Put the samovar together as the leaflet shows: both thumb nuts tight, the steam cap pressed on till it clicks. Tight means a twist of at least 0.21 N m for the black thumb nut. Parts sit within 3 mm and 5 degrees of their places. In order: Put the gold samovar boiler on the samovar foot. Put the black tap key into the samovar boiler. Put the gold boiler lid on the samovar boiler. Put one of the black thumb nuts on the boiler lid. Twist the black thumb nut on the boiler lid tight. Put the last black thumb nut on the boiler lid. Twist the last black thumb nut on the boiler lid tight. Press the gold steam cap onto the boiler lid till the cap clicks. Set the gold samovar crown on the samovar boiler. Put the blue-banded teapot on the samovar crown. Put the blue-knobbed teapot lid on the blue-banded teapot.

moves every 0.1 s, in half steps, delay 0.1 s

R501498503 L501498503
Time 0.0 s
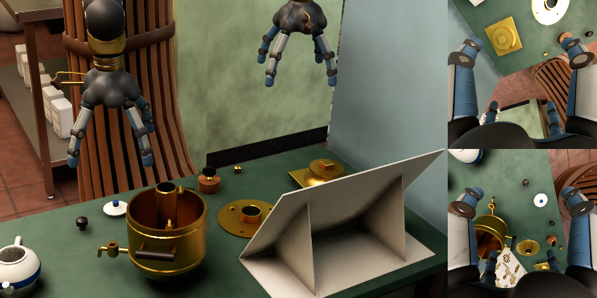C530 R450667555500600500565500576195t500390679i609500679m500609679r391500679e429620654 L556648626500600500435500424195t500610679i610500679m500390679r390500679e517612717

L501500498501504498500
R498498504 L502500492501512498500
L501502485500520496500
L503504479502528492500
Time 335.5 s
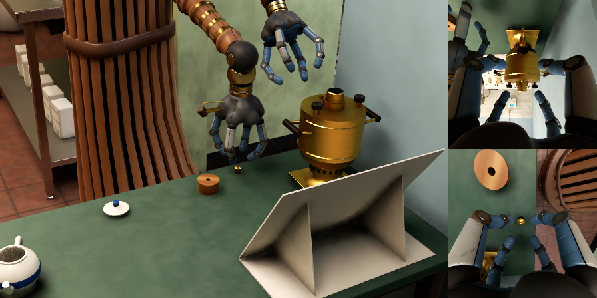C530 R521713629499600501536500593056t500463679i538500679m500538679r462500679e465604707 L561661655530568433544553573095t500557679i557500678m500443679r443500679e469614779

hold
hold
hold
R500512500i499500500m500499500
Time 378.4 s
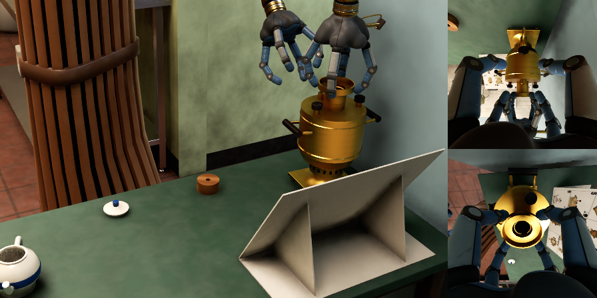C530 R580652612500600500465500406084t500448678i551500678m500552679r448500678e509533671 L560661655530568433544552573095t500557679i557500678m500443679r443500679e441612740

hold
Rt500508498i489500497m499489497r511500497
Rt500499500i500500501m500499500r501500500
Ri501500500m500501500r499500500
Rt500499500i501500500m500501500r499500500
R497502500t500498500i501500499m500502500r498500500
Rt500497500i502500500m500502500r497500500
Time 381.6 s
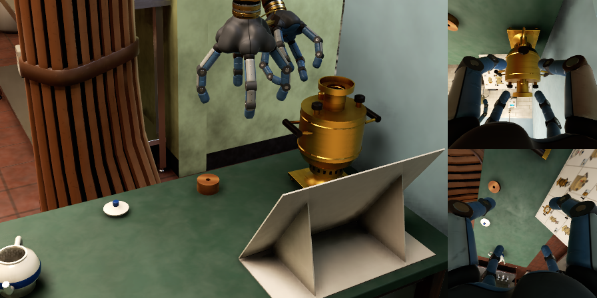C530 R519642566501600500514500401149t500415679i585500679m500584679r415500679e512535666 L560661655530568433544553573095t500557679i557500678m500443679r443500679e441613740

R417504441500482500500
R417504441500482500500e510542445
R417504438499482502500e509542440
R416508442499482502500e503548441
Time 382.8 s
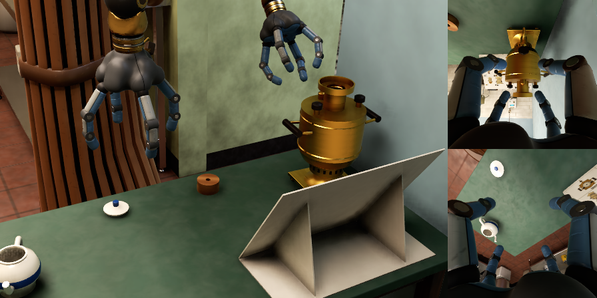C530 R462649532500600500552500415149t500415679i585500679m500585679r415500679e509570627 L560661655530568433544552573095t500557679i557500678m500443679r443500679e441613740

R408518454500486500500
R407518455500486500500e457552430
R407516458498484499500e453548432
R408516456498484499500e448550435
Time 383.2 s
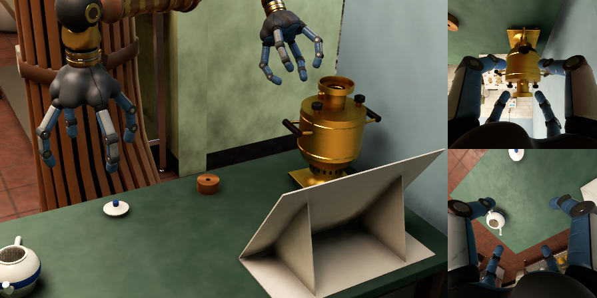C530 R442653522500600501562501422149t500415679i585500679m500585679r415500679e500583611 L560661655530568433544552573095t500557679i557500678m500443679r443500679e441613740

R408516456497484500500e442550436
R407516458499484502500
R407514458497484500500
R410514458498484499500
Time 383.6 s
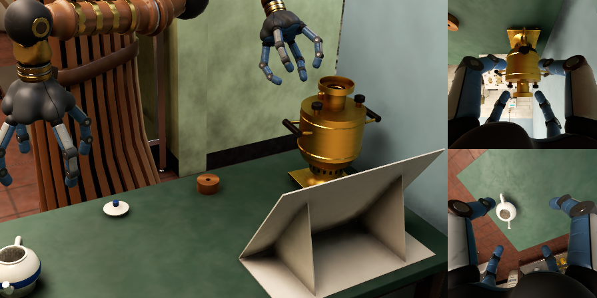C530 R421657513500600501572501430149t500415679i585500679m500585679r415500679e486594596 L560661655530568433544552573095t500557679i557500678m500443679r443500679e441613740

R414518458498486499500e434530445
R432538468497490500500e448522463
R456556479497494500500e462518485
R480558490497496500500e477514501
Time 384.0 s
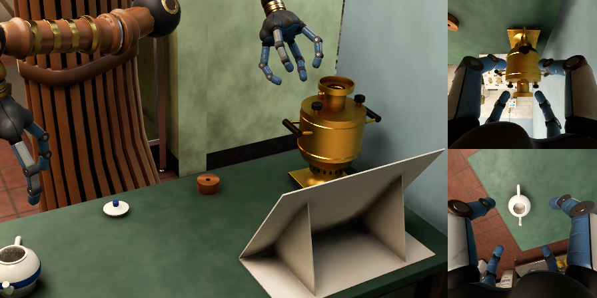C530 R405664505500600502578501438150t500415679i585500679m500585679r415500679e472601584 L560661654530568433544552573095t500557679i557500678m500443679r443500679e442613740

R496548499e493508510
R500528503
hold
hold
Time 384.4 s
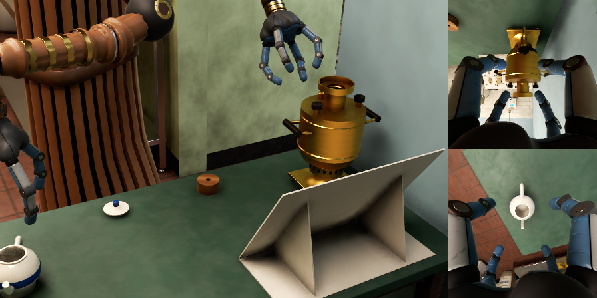C530 R403673504500600501579500439150t500415679i585500679m500585679r415500679e468604584 L560661655530568433544552573095t500557679i557500678m500443679r443500679e442613740

hold
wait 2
R500498503
R502498504
hold
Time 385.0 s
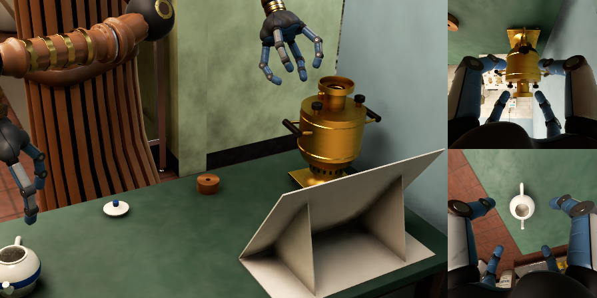C530 R403673504500600500579500439150t500415679i585500679m500585679r415500679e468604585 L560661654530568433544552573095t500557679i557500678m500443679r443500679e442613740

hold
hold
R500520503t500507500i496500500m500495500r504500500
R500544503t500512500i490500500m500490500r510500500
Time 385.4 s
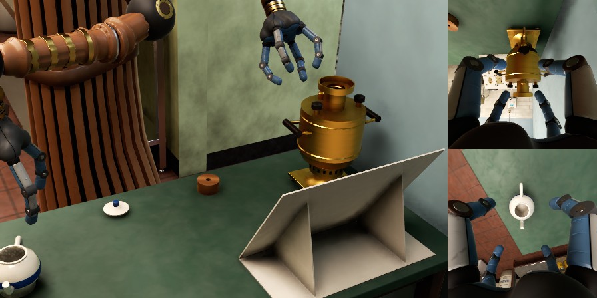C530 R404673504500600500579500439149t500416679i584500679m500584679r415500679e468603585 L560661655530568433544552573095t500557679i557500678m500443679r443500679e442613740

R500568503i489500500m500489500r511500500
R499584502t500499500i499500500m500498500r502500500e487508508
R499592502t500503500i493500500m500492500r508500500e485508504
R499594502499498502500t500497500i497500500m500498500r503500500e479512505
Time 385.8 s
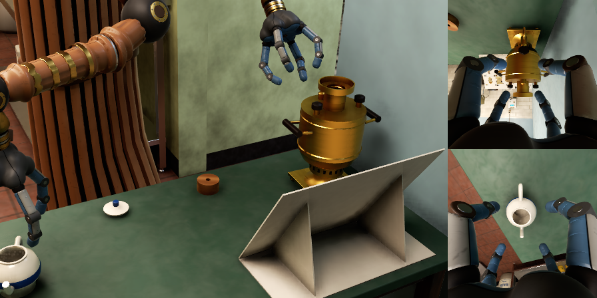C530 R404690504500600501579500439132t500424679i576500679m500575679r424500679e465605586 L560661655530568433544552573095t500557679i557500678m500443679r443500679e442613740

R499594502t500501500e473514503
R499592502t500504499i495500499m500495499r505500499e471512499
R499576502t500511498i487500498m500486498r513500498e477510498
R498554503t500501500i499500500m499500500r500500499e483508500
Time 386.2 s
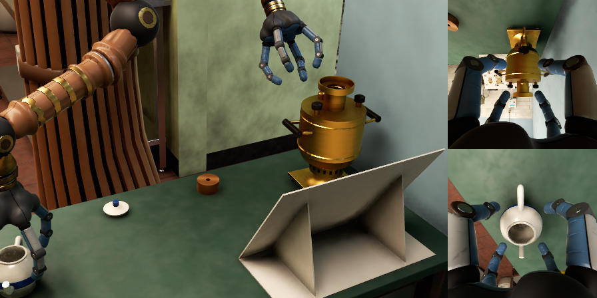C530 R404711504500600501580501439122t500428679i570500679m500569679r431500679e459608586 L560661655530568433544552573095t500557679i557500678m500443679r443500679e442613740

R498526503i506500501m500506501r494500501
Ri508500501
Ri504500500m500504500
R500498503
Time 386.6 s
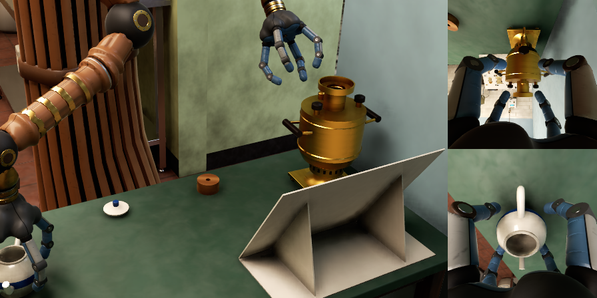C530 R404716504500600501580501440124t500428679i572500679m500572679r428500679e457609585 L560661654530568433544552573095t500557679i557500678m500443679r443500679e442613740

Rt500503500i497500500m500497500r503500500
Rt500505500i495500500m500495500r505500500
Rt500505500m500495500
Rt500505500i495500500m500495500r505500500
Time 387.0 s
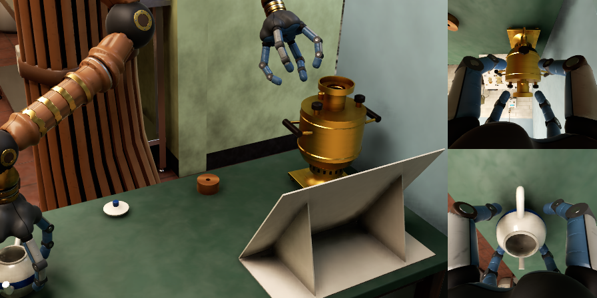C530 R404716504500600500580501440118t500431679i569500679m500569679r431500679e457609586 L560661655530568433544552573095t500557679i557500678m500443679r443500679e442613740

Rt500505500i495500500m500495500r505500500
Rt500505500i495500500m500495500r505500500
Rt500505500i495500500m500495500r505500500
Rt500505500i495500500m500495500r506500500
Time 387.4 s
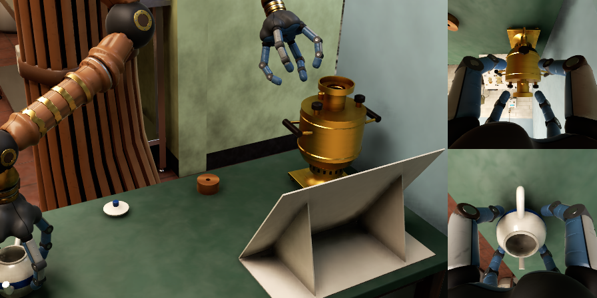C530 R404716504500600500580501440107t500437679i564500679m500563679r437500679e457609586 L560661655530568433544552573095t500557679i557500678m500443679r443500679e442613740

Rt500505500i495500500m500495500r506500500
Rt500501500i494500500m500495500r500500499
Ri494500500m500499500
Rt500501499i499500499r502500499
Rt500509498i490500498m500489498r513500498
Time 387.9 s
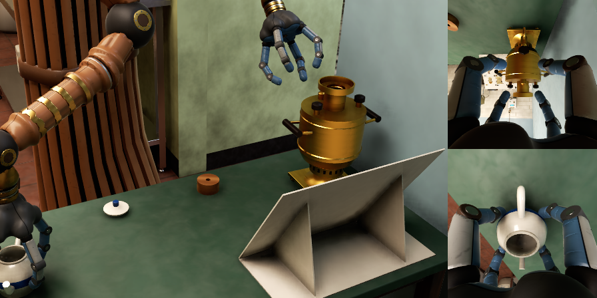C530 R404716504500600500580501440100t500440679i558500679m500560679r438500679e457609586 L560661655530568433544552573095t500557679i557500678m500443679r443500679e442613740

Rt500516496i480500494m500478494r524500495
Rt500521494i472500491m500471491r530500491
Rr529499492
Rt500520495i473500492
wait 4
R499494502
hold
hold
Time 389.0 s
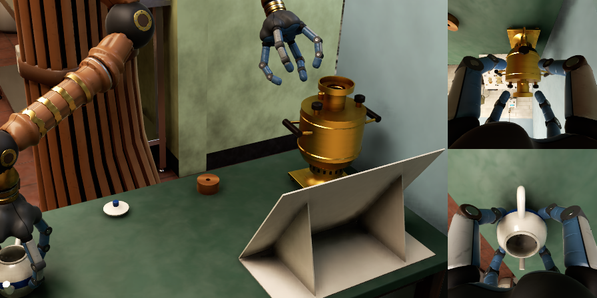C530 R404716504500600500580501439096t500442678i556500678m500558679r441500678e457609586 L560661654530568433544552573095t500557679i557500678m500443679r443500679e442613740

hold
R499476502
R499454502
R502430501
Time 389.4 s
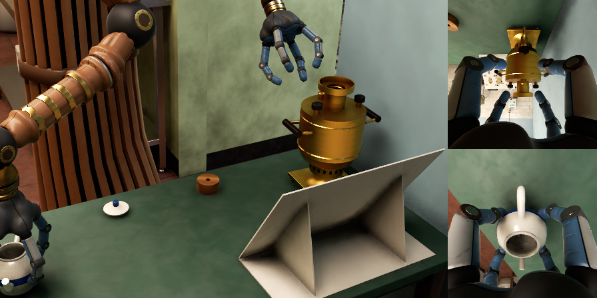C530 R404713504500600500580500439096t500442678i556500678m500558679r441501678e457609586 L560661654530568433544552573095t500557679i557500678m500443679r443500679e442613740

R503412502e532486503
R500404503e533484499
R502408504500498500500e527486500
R515418513500494500500
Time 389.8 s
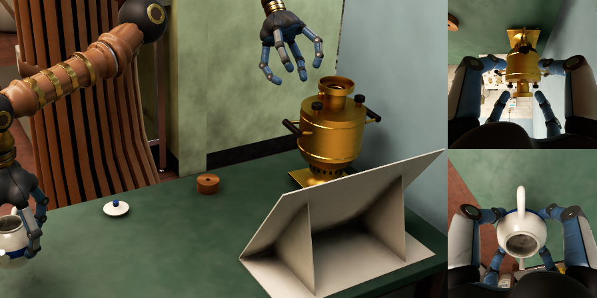C530 R404695504499600499580500440096t500442678i556500678m500558679r441500678e464607587 L560661654530568433544552573095t500557679i557500678m500443679r443500679e442613740

R534430522501488498500
R553442533503480500500
R566450542503474500500e540488554
R572454544500474500500e542484558
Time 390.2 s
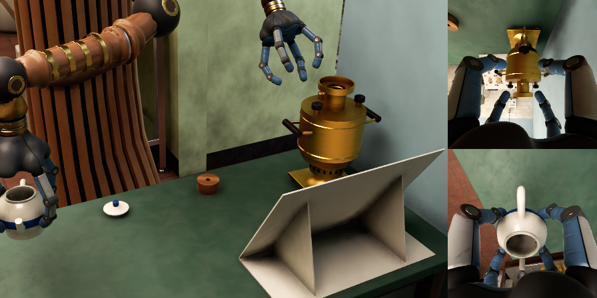C530 R413681509500600500586500449096t500442678i556500678m500558679r441500678e470604594 L560661654530568433544552573095t500557679i557500678m500443679r443500679e442613740

R571456541500474500500e537484558
R571458538503472500500e532484555
R569458537503472500500m498472492
R571456538503474500500
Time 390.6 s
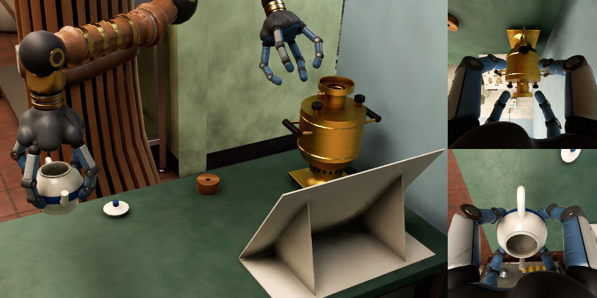C530 R429671518500600499595500468096t500442678i556500678m500558679r441500678e479601607 L560661655530568433544552573095t500557679i557500678m500443679r443500679e442613740

R573454542503474500500
R571454541503474500500
R571456538501474498500
R574456538501474498500e518480554
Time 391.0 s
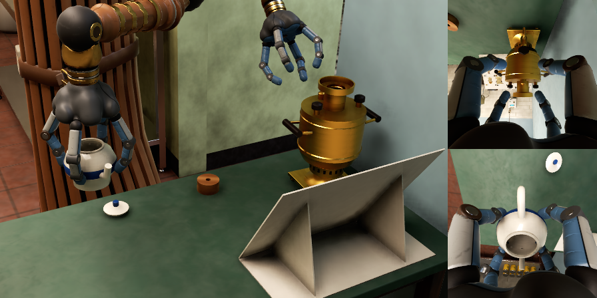C530 R445662527500600500599500487096t500442678i556500678m500558679r441500678e484597621 L560661655530568433544552573095t500557679i557500678m500443679r443500679e442613740

R575456539502472501500e516478553
R571456541502472501500
R569458542501474498500
R570460540501474498500
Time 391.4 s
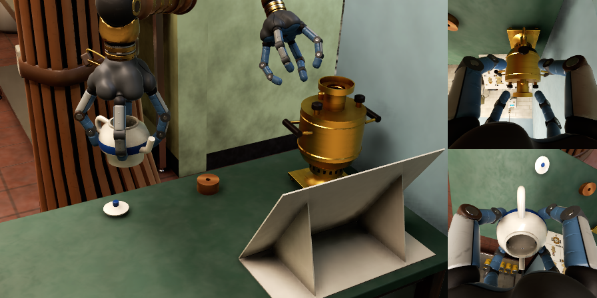C530 R462652535499600499600501508096t500442678i556500678m500558679r441500678e487593634 L560661655530568433544552573095t500557679i557500678m500443679r443500679e442613740

R571460541501474498500e509476546
R571460541501474498500e535452544
R570458540501474498500e534452542
R571456538502474501500e532448541
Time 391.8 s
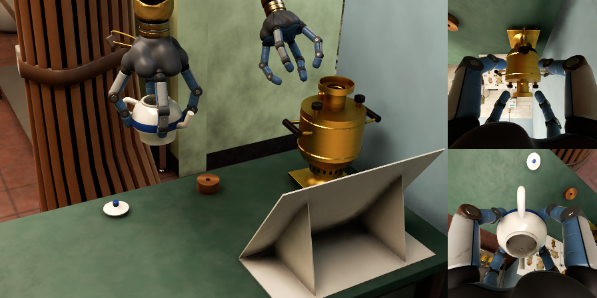C530 R478644544500600500596500528096t500442678i556500678m500558679r441500678e490586645 L560661655530568433544552573095t500557679i557500678m500443679r443500679e441613740

R571458538502474501500e532444541
R572460540500474500500e518456540
R571466541500476500500e501474540
R569474545501478498500e494480540
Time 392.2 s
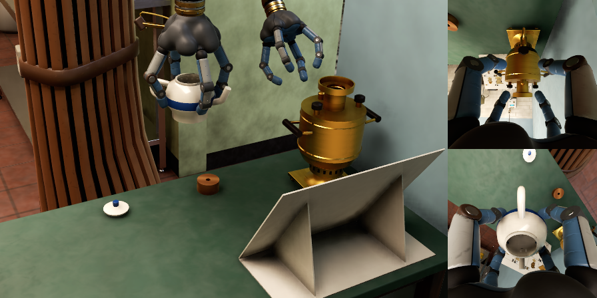C530 R494635553499600500588501547096t500442678i556500678m500558679r441500678e495576655 L560661655530568433544552573095t500557679i557500678m500443679r443500679e441613740

R568482549501480498500e491480540
R572488551501482498500e490482542
R573492552500484500500e489482539
R572494554500482500500e489484536
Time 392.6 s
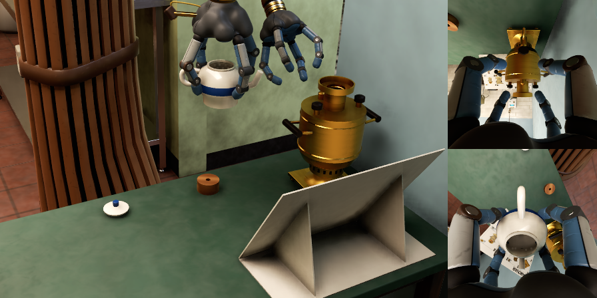C530 R510632564500600500581500559096t500442678i556500678m500558679r441500678e493572665 L560661655530568433544552573095t500557679i557500678m500443679r443500679e441613740

R569494555501482498500e489484532
R570494553501482498500i474499492m500472491r529500492e493484527
R573494552501482498500e495484521
R574496551501482498500e497486518
